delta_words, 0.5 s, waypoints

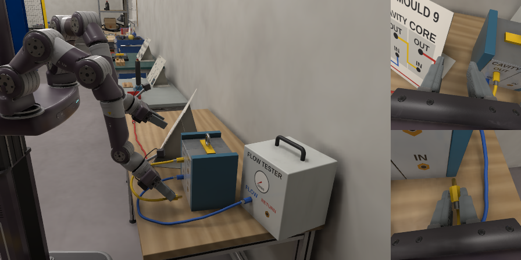R -72 611 924, 71 70 -7, 20 -30 -93, 17. L -125 435 1178, 75 59 32, 34 8 -94, 42. Base. Camera 674, 1 37 93, 100 -2 0

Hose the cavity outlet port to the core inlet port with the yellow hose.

R left 12 away 48 tipaway 0 close 17 L left 41 up 52 away 133 tipaway 5 ccw 10 tipleft 3 B500500500
